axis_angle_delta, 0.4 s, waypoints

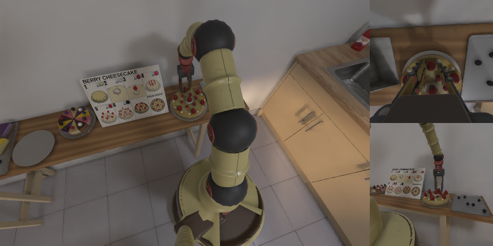R 650 -198 79, 0 0 -100, -21 -98 0, 37. Base. Camera 37 156 865, 43 -24 -87, -49 -87 0

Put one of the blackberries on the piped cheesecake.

position: -0.2 -0.5 3.8; rotation: -0.61 0.79 -0.02 0.1; gripper: 3.2
base: 0.0 0.0 0.0
